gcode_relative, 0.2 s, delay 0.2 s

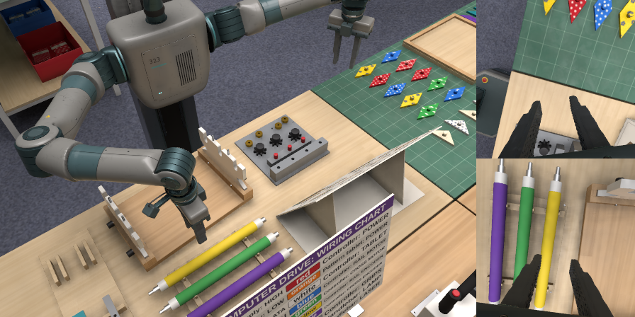R 685 -195 1003, -1 3 -100, -100 -10 1, 46. L 397 499 1059, 0 0 -100, 87 50 0, 45. Base. Camera 1224 -318 1902, -58 28 -76, 49 87 -6

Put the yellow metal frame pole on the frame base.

T1 G91 G1 X3.9 Y5.5 Z-18.3 A-0.4 B-0.2 C-0.1 S45.7
